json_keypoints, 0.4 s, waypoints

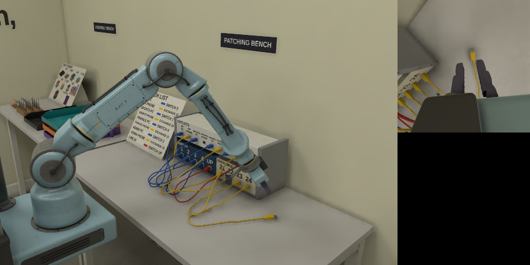R 638 -299 872, 47 -30 -83, -54 -84 -1, 22. Base. Camera -250 -969 1446, 62 71 -33, 75 -66 0
{"arm": {"points": [581.9, -263.1, 971.7, 649.8, -280.9, 872.1, 627.1, -316.2, 871.8]}, "base": [0.0, 0.0, 0.000]}

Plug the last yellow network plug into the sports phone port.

{"arm": {"points": [581.7, -268.6, 890.0, 648.9, -289.7, 790.6, 625.2, -324.3, 790.8]}}
